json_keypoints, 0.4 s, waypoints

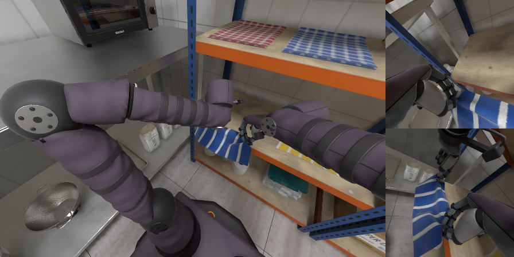R 452 71 151, 3 0 -100, 57 82 2, 0, tips 15 35 139, 24 49 140, 6 49 140, -9 36 58, -23 36 52. L 454 257 151, 3 0 -100, -64 -77 -2, 0, tips 16 -36 138, 23 -51 140, 6 -49 139, -9 -37 57, -23 -35 52. Camera 35 47 600, 55 39 -73, 58 -82 0
{"right": {"points": [447.9, 70.6, 270.8, 446.1, 62.6, 150.7, 457.5, 79.0, 151.1], "thumb": [15.3, 35.5, 138.9], "index": [24.1, 48.5, 140.5], "middle": [6.1, 49.4, 140.1], "ring": [-9.0, 36.3, 57.6], "little": [-23.2, 35.9, 51.7]}, "left": {"points": [450.0, 257.2, 270.5, 447.3, 249.7, 150.4, 460.1, 265.0, 150.8], "thumb": [16.4, -35.8, 138.4], "index": [23.2, -51.3, 139.7], "middle": [5.9, -49.5, 138.9], "ring": [-9.0, -36.6, 57.1], "little": [-22.6, -35.3, 52.0]}}

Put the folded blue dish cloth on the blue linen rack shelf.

{"right": {"points": [570.2, 71.2, 220.5, 600.4, 63.0, 104.2, 611.3, 79.4, 107.6], "thumb": [15.9, 47.3, 135.0], "index": [22.5, 42.8, 138.1], "middle": [6.1, 44.3, 137.8], "ring": [-8.9, 36.4, 57.6], "little": [-23.2, 36.0, 51.7]}, "left": {"points": [569.8, 257.6, 220.8, 599.1, 250.2, 104.3, 611.3, 265.6, 108.1], "thumb": [16.3, -44.8, 135.4], "index": [22.3, -46.7, 138.0], "middle": [5.7, -45.3, 137.0], "little": [-22.5, -34.7, 51.9]}}
